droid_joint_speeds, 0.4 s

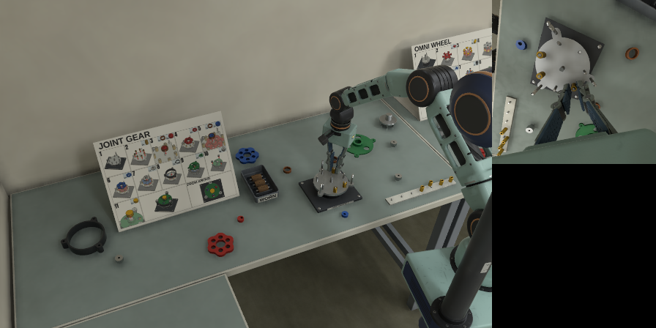R joints -13 53 9 79 -9 49 65, 595 185 76, 1 0 -100, 66 75 1, 16. Torso joints 394. Base. Camera -590 662 1224, 73 -11 -67, -16 -99 -2

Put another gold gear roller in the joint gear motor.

[0.00, -0.03, 0.00, 0.01, 0.00, 0.02, -0.01, 0.82, 0.000, 0.000, 0.000, 0.000]
